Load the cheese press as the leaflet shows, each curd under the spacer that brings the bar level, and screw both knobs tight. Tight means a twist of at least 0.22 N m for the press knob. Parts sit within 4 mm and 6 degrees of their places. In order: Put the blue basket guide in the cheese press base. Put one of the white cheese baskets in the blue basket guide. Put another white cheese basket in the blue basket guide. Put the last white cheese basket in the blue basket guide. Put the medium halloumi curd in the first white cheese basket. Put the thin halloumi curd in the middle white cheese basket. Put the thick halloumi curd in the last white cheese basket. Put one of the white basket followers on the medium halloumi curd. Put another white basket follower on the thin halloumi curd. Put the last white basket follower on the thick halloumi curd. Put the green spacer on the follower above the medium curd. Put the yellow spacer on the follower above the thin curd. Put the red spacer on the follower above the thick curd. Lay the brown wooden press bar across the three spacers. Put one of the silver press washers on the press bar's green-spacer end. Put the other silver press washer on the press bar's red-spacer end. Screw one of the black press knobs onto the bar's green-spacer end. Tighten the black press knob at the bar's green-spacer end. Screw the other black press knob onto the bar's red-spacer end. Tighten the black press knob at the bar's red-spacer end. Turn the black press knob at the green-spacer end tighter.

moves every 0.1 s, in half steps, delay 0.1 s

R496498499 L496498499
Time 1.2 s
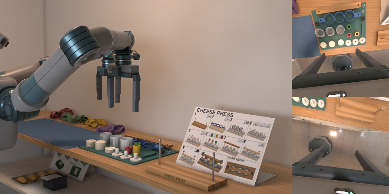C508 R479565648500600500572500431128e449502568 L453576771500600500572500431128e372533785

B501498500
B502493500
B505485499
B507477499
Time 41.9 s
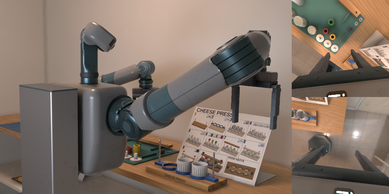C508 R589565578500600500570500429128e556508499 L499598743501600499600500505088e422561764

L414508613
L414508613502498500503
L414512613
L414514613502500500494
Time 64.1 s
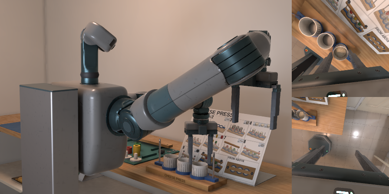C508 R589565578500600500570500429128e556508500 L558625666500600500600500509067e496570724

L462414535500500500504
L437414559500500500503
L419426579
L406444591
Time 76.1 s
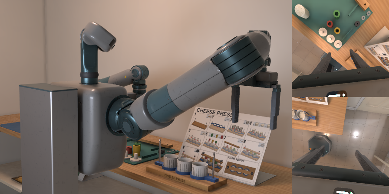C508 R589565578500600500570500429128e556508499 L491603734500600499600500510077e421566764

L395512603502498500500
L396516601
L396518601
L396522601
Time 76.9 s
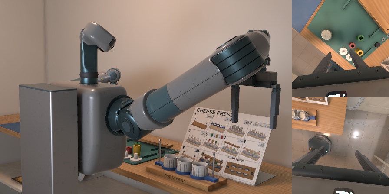C508 R589565578500600500570500429128e556508500 L458610768501600499599499511076e379567759

L408550590
L419558577
L442560556
L465556534
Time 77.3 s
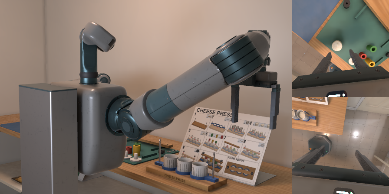C508 R588565578500600500570500429128e556508500 L444618782501600499599500511076e366568754

L483540515
L493524503
L498510500
L498504498
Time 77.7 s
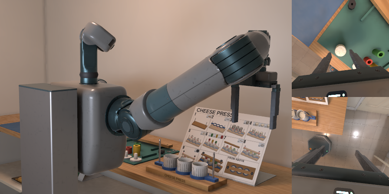C508 R589565578500600500570500429128e557508500 L441625785500600500599500511076e363569753

hold
hold
hold
L500508498
L500530498
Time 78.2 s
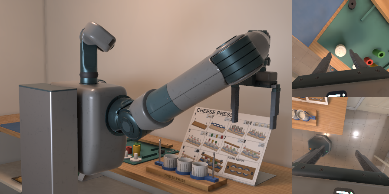C508 R589565578500600500570500429128e557508500 L441626785500600500599500511076e363569752

L500546498
L500550498
L500540500
L498526498
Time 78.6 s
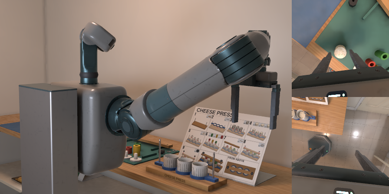C508 R589565578500600500570500429128e556508500 L441632785500600500599500511076e363570752

L498512498500500500474
hold
hold
hold
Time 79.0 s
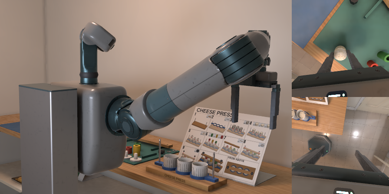C508 R589565578500600500570500429128e556508500 L441635785500600500599500511055e363571752

hold
L498498498500500500493
L498498498500500500504
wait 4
L500488500
L500466498
L510440490
L526418471
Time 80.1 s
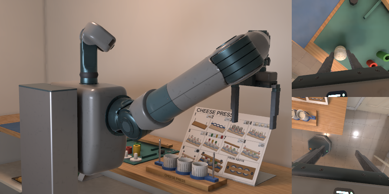C508 R589565578500600500570500429128e556508500 L441633785500600500599500511055e363571752

L547410450
L565414432
L577420420
L583428413
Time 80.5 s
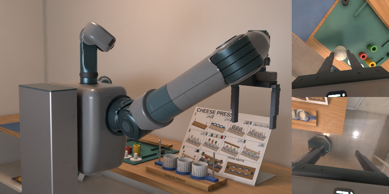C508 R588565578500600500570500429128e556508500 L449619777500600500599500511055e367569755

L586434409
L586438407
L588442408
L590444408
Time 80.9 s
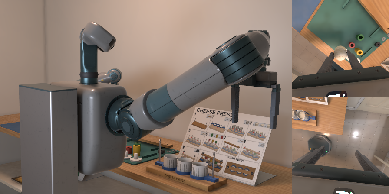C508 R589565578500600500570500429128e556508500 L463608763500600500599500511055e381569760

L590446406
L591448404
L591450404
L591454402
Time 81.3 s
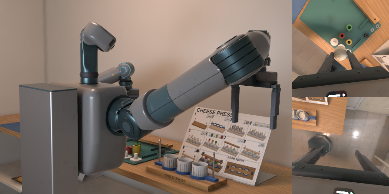C508 R589565578500600500570500429128e556508500 L478600748500600500599500511055e400568764

L591458402
L591462402
L593466403
L594472401
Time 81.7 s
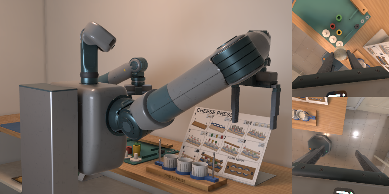C508 R589565578500600500570500429128e556508500 L493593732500600500599500511055e422564764

L594478401
L596486401
L596496401
L594508401
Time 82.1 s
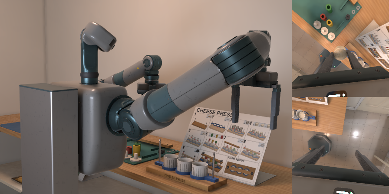C508 R589565578500600500570500429128e556508500 L509590715499600500599501511055e444561760

L589528404
L583550411
L570572424
L552586445
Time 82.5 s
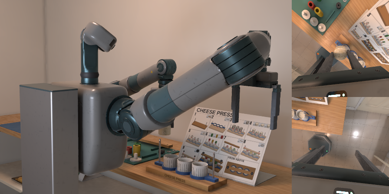C508 R589565578500600500570500429128e556508500 L524596700499600500599501511055e464561752

L530590465
L514578482
L502558492
L498536498
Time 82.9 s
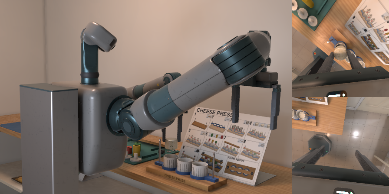C508 R589565578500600500570500429128e556508500 L530610694500600500599500511055e470569747

hold
L498506502
hold
hold
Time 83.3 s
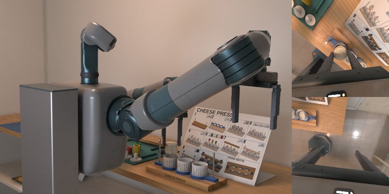C508 R589565578500600500570500429128e556508500 L530613694500600500599500511055e470573747

hold
L496500499
L496512499
L496526499
L496540501
